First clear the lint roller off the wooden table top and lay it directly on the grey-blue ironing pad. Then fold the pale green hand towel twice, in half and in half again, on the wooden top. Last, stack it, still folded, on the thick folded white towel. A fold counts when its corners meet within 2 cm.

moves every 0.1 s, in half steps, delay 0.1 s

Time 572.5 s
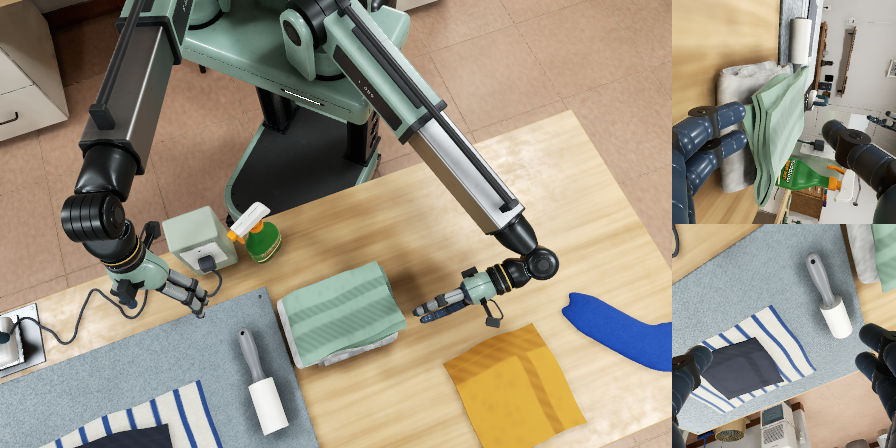C570 R425706292508596472599489493107t500437646i512562647m488562647e419655333 L540753296411530466472404489055t500537645i512464647m488464647e578728335

L509490512512502465500
L509490512512502465500
L508492510510500470500
L506494509508500477500
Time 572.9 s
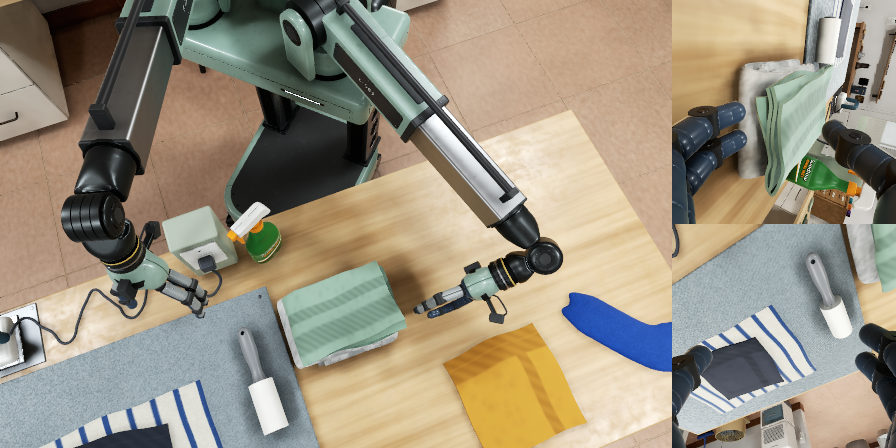C570 R425706292508596472599489493107t500437646i512562647m488562647e419655333 L542752298418548469455412483055t500537645i512464647m488464647e576718335

hold
hold
hold
hold
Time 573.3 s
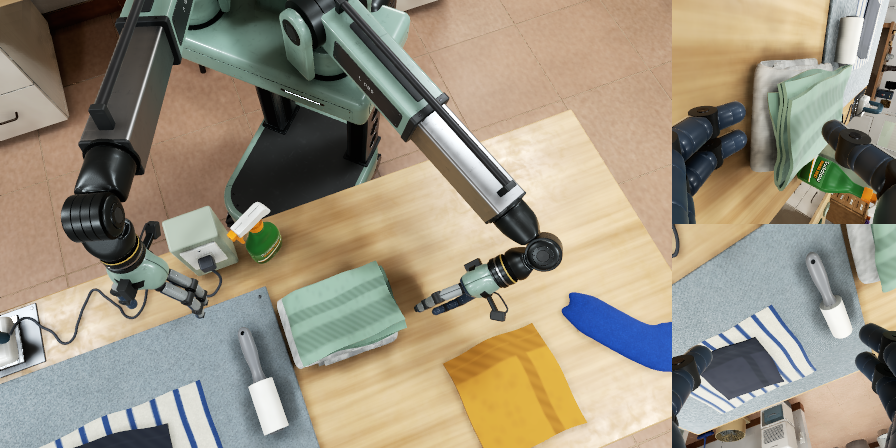C570 R425706292508596472599489493107t500437646i512562647m488562647e419655333 L543752299423557471447418480055t500537645i512464647m488464647e574713336

L496478501502500495500
L494458502505500490500
L480432504506500483500
L461424505508500477500
